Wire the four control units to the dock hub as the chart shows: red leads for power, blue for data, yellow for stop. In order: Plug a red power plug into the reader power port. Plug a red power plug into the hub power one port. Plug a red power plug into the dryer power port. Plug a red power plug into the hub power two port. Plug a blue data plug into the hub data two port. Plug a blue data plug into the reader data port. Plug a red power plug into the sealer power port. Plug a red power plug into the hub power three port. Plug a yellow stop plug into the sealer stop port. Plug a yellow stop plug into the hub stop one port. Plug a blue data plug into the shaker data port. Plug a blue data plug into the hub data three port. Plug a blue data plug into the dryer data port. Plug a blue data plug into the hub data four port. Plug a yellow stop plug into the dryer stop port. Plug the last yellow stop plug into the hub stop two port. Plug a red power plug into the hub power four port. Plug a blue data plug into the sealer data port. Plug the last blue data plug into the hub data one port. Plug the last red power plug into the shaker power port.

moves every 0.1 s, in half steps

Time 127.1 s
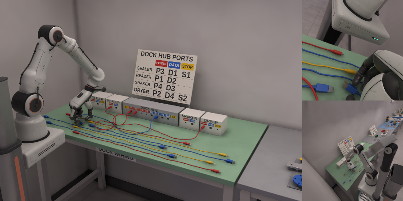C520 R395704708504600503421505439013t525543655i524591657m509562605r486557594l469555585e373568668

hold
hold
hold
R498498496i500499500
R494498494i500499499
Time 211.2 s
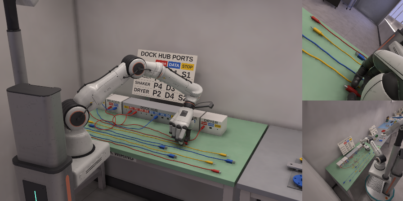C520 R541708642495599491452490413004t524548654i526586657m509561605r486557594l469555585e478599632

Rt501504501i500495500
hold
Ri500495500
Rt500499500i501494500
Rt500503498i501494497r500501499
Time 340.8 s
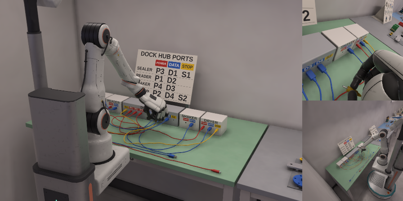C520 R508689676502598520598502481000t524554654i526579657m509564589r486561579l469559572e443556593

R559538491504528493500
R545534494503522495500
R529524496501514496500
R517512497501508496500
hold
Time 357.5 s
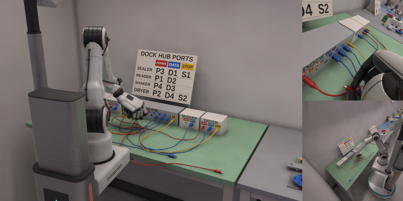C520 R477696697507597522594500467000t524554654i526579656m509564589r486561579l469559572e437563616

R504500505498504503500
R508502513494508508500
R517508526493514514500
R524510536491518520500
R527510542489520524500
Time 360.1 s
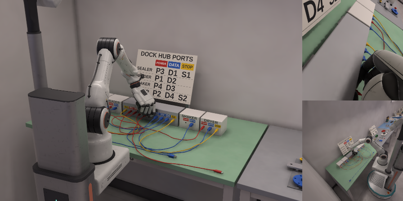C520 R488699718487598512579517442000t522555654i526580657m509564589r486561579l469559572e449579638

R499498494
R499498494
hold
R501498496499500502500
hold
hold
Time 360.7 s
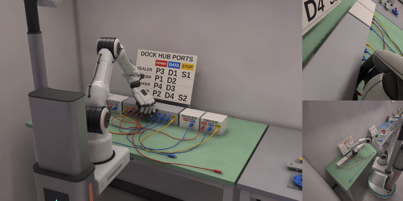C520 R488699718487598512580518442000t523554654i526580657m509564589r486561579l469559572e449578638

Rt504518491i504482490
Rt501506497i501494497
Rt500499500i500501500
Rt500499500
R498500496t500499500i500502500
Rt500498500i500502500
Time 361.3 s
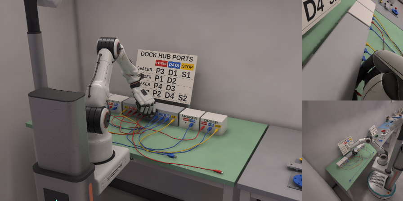C520 R488699718487598512579518442000t523552654i526582657m509564589r486561579l469559572e449578638

R499500497t500496500i499505500m500499503r500499502l500499502
Rt501495500i499505499m500499508r500496504
Ri500503499m500497510r500498509l500499506
Rt502497501i500500499m500499510r500499506l502496506
Ri500499500m500500503r500500504l501498507
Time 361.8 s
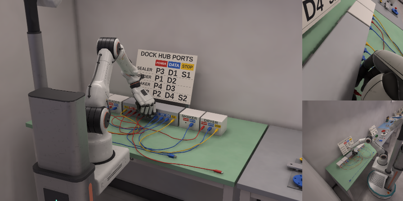C520 R487699718487598512579518442006t524547654i525587656m509561601r486558587l469555579e449578638

R498498496m500500503r500500503l501499506
R494498491m499500503r500500503
R490498483r500500503
R484494477t500499501m500501503r500500503l501500501
R480482469r500500503
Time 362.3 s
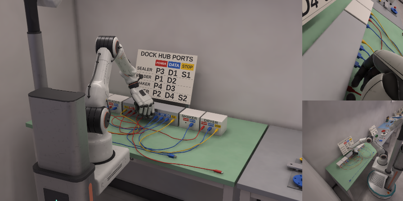C520 R485699715487598512579518442006t525546655i525586656m509561604r486557592l470555584e448576636

R472470462t500501500
R466458458
R456452458498498499500
R445456463498492499500
R438468470497484501500t499501500
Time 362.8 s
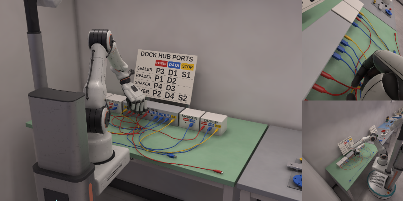C520 R473688704487598512582517445006t525547655i525586656m509562605r486557594l470555584e442567624

R431482478496476499500
R426490484497468498500
R427496487497464498500
R428498485497462498500
R429498484498462496500
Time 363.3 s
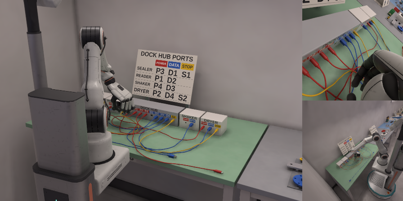C520 R453687700488599505596513473005t524548655i525586656m509562605r486557594l470555584e435562615

R428498485499462497500
R426498484499460497500
R426498484498462499500
R428498485500462500500
R428498485501462498500
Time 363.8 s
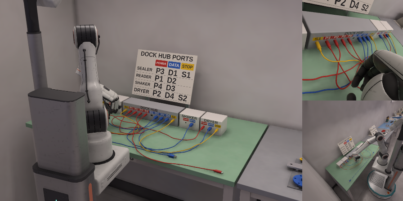C520 R433686696491600500599509510005t524548655i525586656m509562605r486557594l470555584e429560607

R427498483499462497500
R426498484501462498500
R426498484501462498500
R427500483501462498500
R428498485501462498500
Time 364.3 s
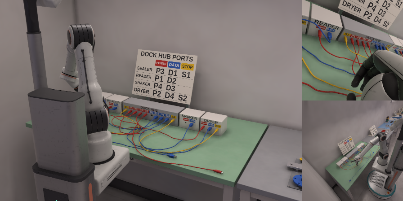C520 R413686692495600498590505544005t524548655i525586656m509562605r486557594l470555584e426558601

R428498485501462498500
R428500485503462499500
R432502483503462499500
R435506485502462501500
R438508488502462501500
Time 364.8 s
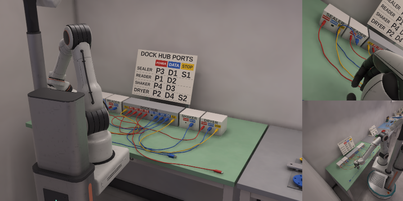C520 R394687688499600499568501573005t524548655i525586656m509562605r486557594l470555584e423557597

R446512488503464499500
R455512489503470499500
R470508492502478501500
R482504495501486503500
R492502497501494503500
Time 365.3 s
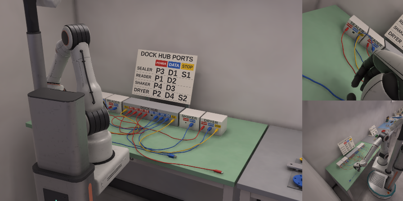C520 R384690686500600500551499586005t524548655i525586656m509562605r486557594l470555584e422557596

hold
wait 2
R503498499500500500500
B500501500
R501498498 B501508500
B504522500
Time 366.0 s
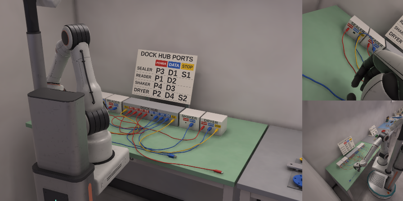C520 R384690686500600501551500586005t524548655i525586656m509562605r486557594l470555584e421557596

B506537500
B507549500
B508554500
B509555500
B508551500
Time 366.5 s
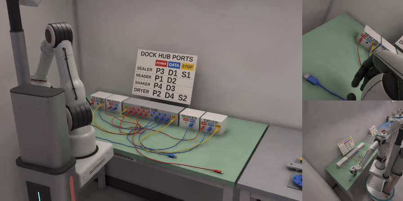C520 R363690698500600501551500586005t524548655i525586656m509562605r486557594l470555584e399557609

B507542500
B505530500
B502514500
hold
hold
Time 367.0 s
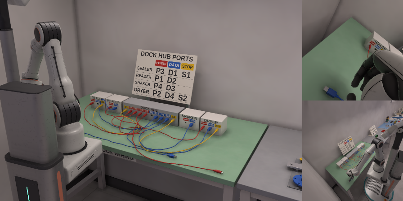C520 R349690707500600500551500586005t524548655i525586656m509562605r486557594l470555584e387557616

hold
hold
hold
hold
R500504500t500498500i500501500
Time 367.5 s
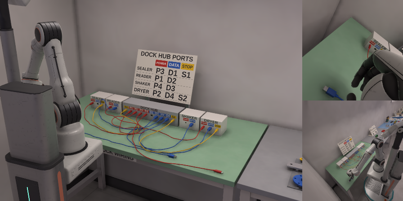C520 R349690707500600500551500586005t524548655i525586656m509562605r486557594l470555584e387557616

R496512502
R492522504
R488530507500498500500
R486538507
R484540509
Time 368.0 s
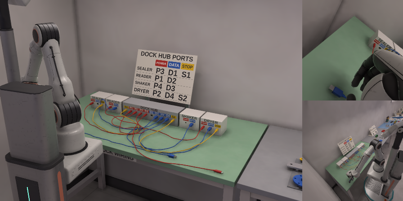C520 R346697708500600500550500587008t524546655i525587657m509562605r486557594l470555584e382560622

R487536508
R492532504502498501500
R496526502
R498520499
R501512498
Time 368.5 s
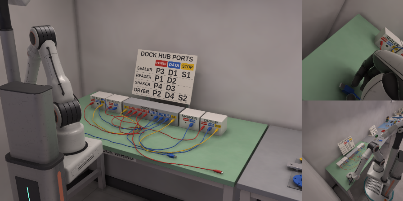C520 R344706710500600500549500587008t524546655i525587657m509562605r486557594l470555584e377563628

R501506498
hold
R501500498
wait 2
Rt500504499i500497500
Rt500506499i500495500
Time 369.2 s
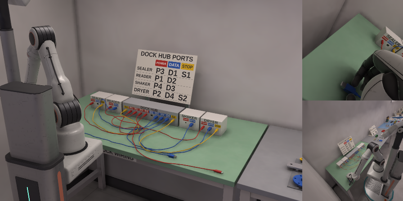C520 R344707710500600501549499587007t524546655i525587657m509562605r486557594l470555584e376563628

Rt500505500
Rt500503500i500495500
Rt501506497i501492496m500500498r500500498l500500499
Rt502515491i503484490m500499495r500500496l500500496
Rt504522487i505478486r500500496l501500496
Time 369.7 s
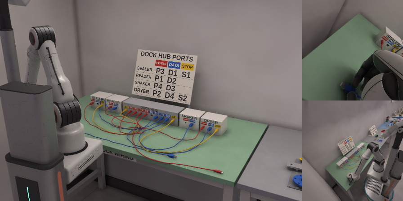C520 R344707710500600501549500587000t524551654i526582656m509562603r486557592l470555583e376563628

Rt503522488m500500495r500500496l501501496
Rt503524488i505477487m500500495r500500496l501501496
Rr499500496
Rm500500496r499501496l500501497
R503498499t503524487i505477486m500500496r500501496l500501497
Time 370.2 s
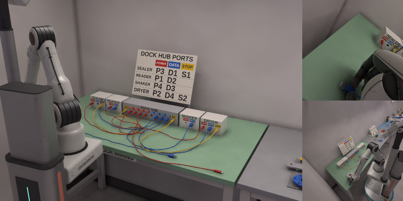C520 R344707710500600501549499587000t524551655i525582657m509561595r486557585l470557577e376563628

R503496499
R503490499m500501496r500501497l500501497
R504478501500504500500
R508468503502510501500m500502498r499502498l500501498
R513456506501518503500
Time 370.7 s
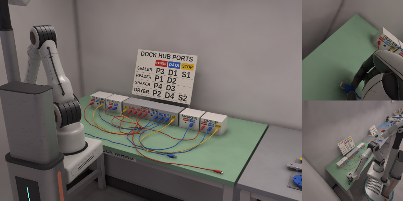C520 R345703710500600501552499585000t524551655i526582657m509563590r486559581l469559573e378562626

R516446508502526504500
R521440512502532504500m500501499r500502499l500501500
R524442514502536504500
R533450520502536504500
R541462525505536503500
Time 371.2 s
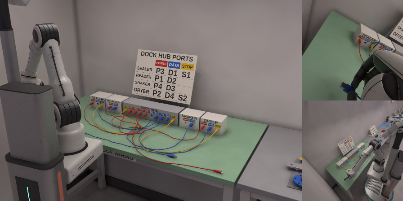C520 R350688714496600504575500567001t524551655i526582657m509564589r486561580l469560572e383560623

R551478532506536502500
R558490536504538501500
R564496538503538502500
R565498539506536502500
R565498539507536500500
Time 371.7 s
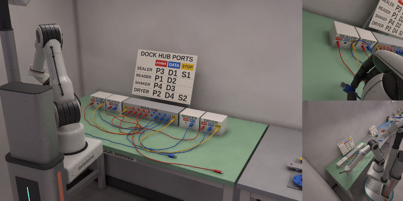C520 R366685724495599510593501537001t524551655i526582657m509564589r486561580l469560572e384562629

R564498541507536500500
R564502538506536499500
R562504537506536499500
R556510535507536500500
R549516531508536498500
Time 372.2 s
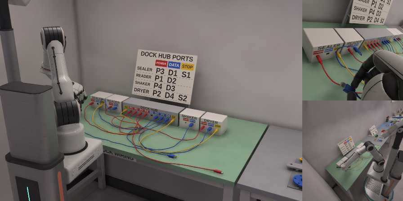C520 R381686734498599516600501508001t524551655i526582657m509564589r486561580l469560572e384566639

R544526525507536497500
R536530522507536497500
R533530520506532499500
R528526516506528499500
R522518510504520498500
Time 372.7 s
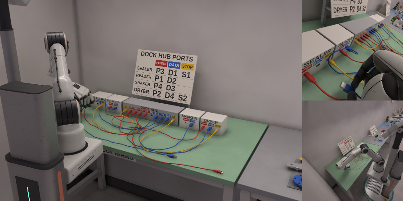C520 R392694742506598521596500473001t524551655i526582657m509564589r486561580l469560572e384574652

R512510503504512498500
R506504502503506499500
hold
hold
hold
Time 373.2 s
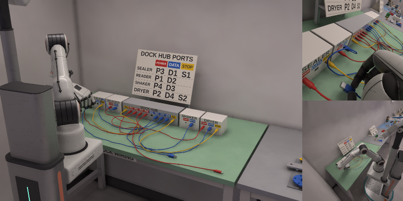C520 R394696743508597522594500467001t524551655i526582657m509564589r486561580l469560572e383576654

R504498505496502502500
R508500513491506503500
R517504528484512506500
R522506539479516510500
R526506544478516512500
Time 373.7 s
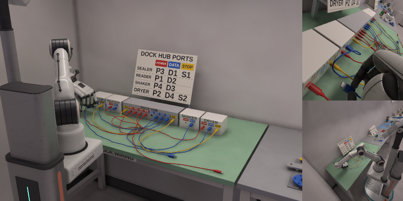C520 R397697749504600508591500458001t524551655i526582657m509564589r486561580l469560572e385584663

R525506541481514511500
R523504534487510508500
R517502526495504504500
R513498521499502502500
R510498517
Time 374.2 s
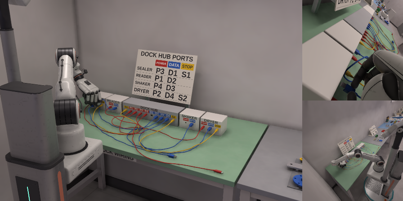C520 R402698757499600498588500452001t524551655i526582657m509564589r486561580l469560572e388597674

R510498514
R508498513
R509498511
R508498510t503525486i505476485
R508498510
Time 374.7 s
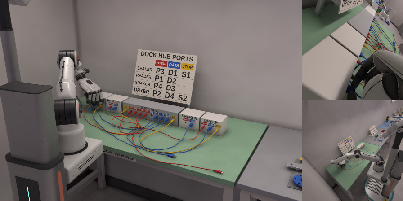C520 R404698761499600498588500452001t524551655i526582657m509564589r486561580l469560572e389601676

R508498513503502499500
R509498516503504499500
R508500517502504501500
R509500518502504501500
R511500519500504500500
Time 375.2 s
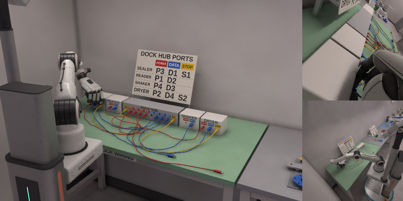C520 R405698763499600499585500447000t521552654i526583657m509564589r486561580l469560572e390606678

R511500519
hold
R507498514502498501500
hold
hold
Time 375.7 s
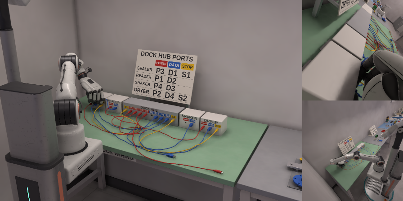C520 R405698764500600499584500446000t520552654i526583658m509564589r486561580l469560572e390609680

R506500509
hold
hold
R504498505
R503498499
R501498496
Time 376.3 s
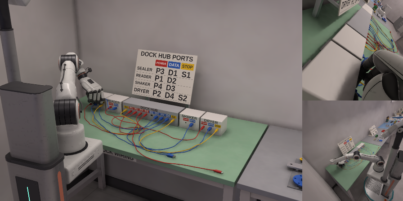C520 R406698764500600499584500446000t520552654i526583658m509564589r486561580l469560572e390608680

R497498493
hold
hold
Ri504474484
Rt506521488i504478486m500499502r500499501l501499501
Rt504510495i501489493m500499507r500497504l501499502
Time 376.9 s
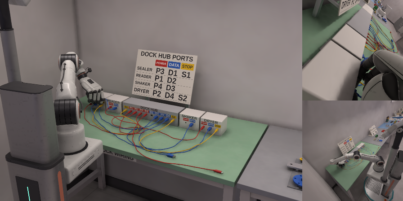C520 R405698764499600499585500447000t522552655i525583657m509564590r486561581l469559573e390607679

Rt503498499i499501498m499499510r500498507l502495507
Rt503494500i500505499m499497512r500497511l501498507
Rt502493501i499506500m500498507l500499505
Rt501495501m500499505r500499506l500500502
Rm500501503l500500502
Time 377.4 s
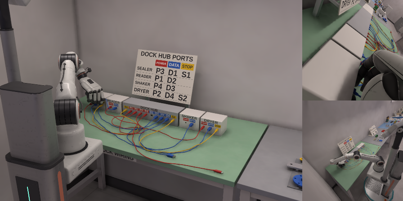C520 R405698764499600499585500447008t525546654i525589657m509561604r486557593l469556581e390606679

Ri500499500l500500502
R501500496l500500503
R498498492
R495498487l501500502
R490496479
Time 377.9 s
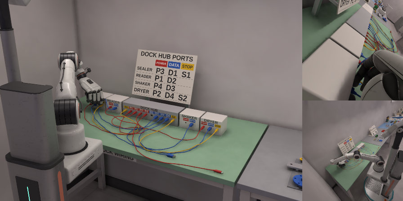C520 R404698762499600499585500447009t525545655i525588657m509561605r486557594l470556584e389605678

R485488473t499500501
R480478465t499501500
R481468456
R485458447500502500500
R501460438498508499500
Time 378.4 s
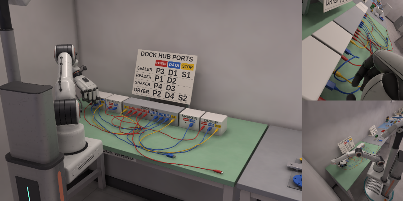C520 R399690751499600500584501446008t524545655i525588657m509561605r486557594l470556585e388592670

R521468430498514499500
R544482424497520501500
R563490417497522501500
R571496415496524499500
R574496412497526498500
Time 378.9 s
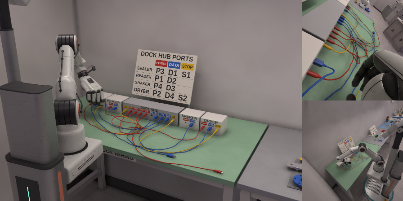C520 R411687733499600500574501433008t524546655i525588657m509561605r486557594l470556585e395578659

R572496414497526498500
R572496414497526498500
R574498415497526498500
R575498413497526498500
R574498415497524498500
